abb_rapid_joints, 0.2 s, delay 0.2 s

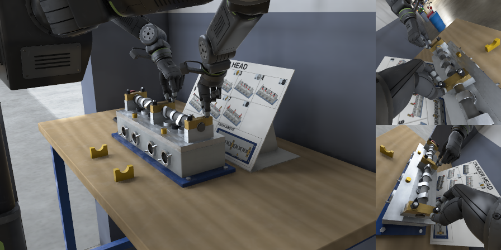R joints 107 48 -131 123 74 -24 15, 422 -100 172, -1 -1 -100, 41 91 -1, 10, tips 13 23 104, 13 57 105, 6 36 56, -8 34 50, -18 33 45. L joints 103 47 -126 114 111 -30 -36, 428 103 173, 0 1 -100, -10 99 1, 9, tips 12 -25 105, 13 -55 105, 6 -37 53, -8 -35 47, -18 -34 43. Torso joints 833. Base. Camera -124 -907 442, 50 82 -30, 85 -53 -3
T_ROB_R: MoveAbsJ [106.6,47.8,-130.8,122.7,74.1,-24.5,14.7], vmax, fine, tool0;
T_ROB_R: g_MoveTo 10.4;
T_ROB_R: Set_thumb [13.0,23.3,104.1];
T_ROB_R: Set_index [12.6,56.8,105.2];
T_ROB_R: Set_middle [5.9,35.8,56.2];
T_ROB_R: Set_ring [-8.3,34.2,49.7];
T_ROB_R: Set_little [-17.8,33.1,45.1];
T_ROB_L: MoveAbsJ [103.5,47.0,-126.4,114.4,110.8,-29.5,-36.1], vmax, fine, tool0;
T_ROB_L: g_MoveTo 8.9;
T_ROB_L: Set_thumb [12.3,-24.7,104.5];
T_ROB_L: Set_index [13.2,-55.4,104.5];
T_ROB_L: Set_middle [5.6,-36.9,53.5];
T_ROB_L: Set_ring [-8.1,-34.8,47.3];
T_ROB_L: Set_little [-18.3,-33.9,43.1];
Set_torso [832.8];
Set_base [0.0,0.0,0.0];

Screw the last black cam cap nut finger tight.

T_ROB_R: MoveAbsJ [96.4,48.1,-116.8,111.3,115.7,-39.3,-50.7], vmax, fine, tool0;
T_ROB_R: g_MoveTo 11.0;
T_ROB_R: Set_thumb [12.6,22.9,104.1];
T_ROB_R: Set_index [12.6,55.8,105.2];
T_ROB_R: Set_middle [5.6,35.9,61.3];
T_ROB_R: Set_ring [-8.2,33.9,54.9];
T_ROB_R: Set_little [-18.2,32.8,47.0];
T_ROB_L: MoveAbsJ [104.0,49.9,-127.4,125.8,57.7,-30.5,37.1], vmax, fine, tool0;
T_ROB_L: g_MoveTo 10.7;
T_ROB_L: Set_thumb [13.0,-22.0,103.7];
T_ROB_L: Set_index [13.2,-55.2,105.5];
T_ROB_L: Set_middle [5.7,-36.8,59.4];
T_ROB_L: Set_ring [-8.1,-33.8,52.1];
T_ROB_L: Set_little [-17.3,-32.9,48.1];
Set_torso [831.5];
Set_base [0.0,0.1,0.0];
